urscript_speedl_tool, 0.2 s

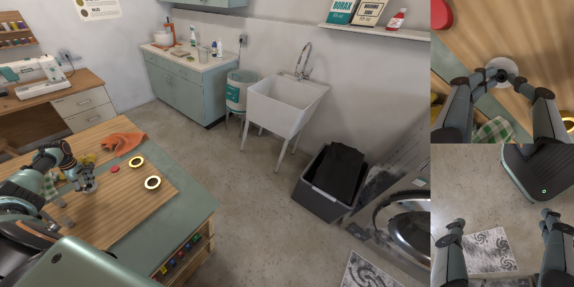R 281 949 -192, -2 98 -18, -50 15 85, 126, tips 0 -75 146, 12 74 147, -12 74 147. L -598 690 441, 0 100 0, 16 0 -99, 17, tips 0 18 145, 12 -17 147, -12 -16 147. Base. Camera 1588, 0 69 72, 100 0 0

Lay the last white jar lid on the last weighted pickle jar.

speedl(in_tool([0.000, 0.000, 0.000, 0.00, 0.00, 0.00]), a=5) # right
rq_move(0) # right
set_thumb([0.000, 0.000, 0.000]) # right
set_index([0.000, 0.000, 0.000]) # right
set_middle([0.000, 0.000, 0.000]) # right
speedl(in_tool([0.000, 0.000, 0.000, 0.00, 0.00, 0.00]), a=5) # left
rq_move(255) # left
set_thumb([0.000, -0.039, -0.014]) # left
set_index([0.000, 0.034, -0.015]) # left
set_middle([0.000, 0.033, -0.014]) # left
set_base([0.000, 0.000, 0.00])
